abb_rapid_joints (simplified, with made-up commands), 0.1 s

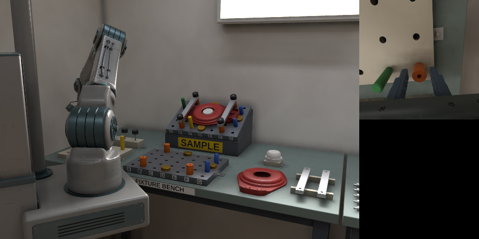R joints -60 49 31 86 -29 53 62, 165 578 50, 0 1 -100, -62 79 0, 38. Torso joints 500. Base. Camera -140 -925 455, 44 87 -22, 90 -45 0
MoveAbsJ [-60.2,48.9,30.8,85.6,-28.8,53.1,61.6], v10, fine, tool0;
g_MoveTo 38.0;
Set_torso [499.8];
Set_base [0.0,0.0,0.0];

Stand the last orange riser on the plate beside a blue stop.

MoveAbsJ [-60.4,49.7,30.3,85.9,-29.1,52.0,61.9], v60, fine, tool0;
Set_base [-0.1,0.0,0.0];
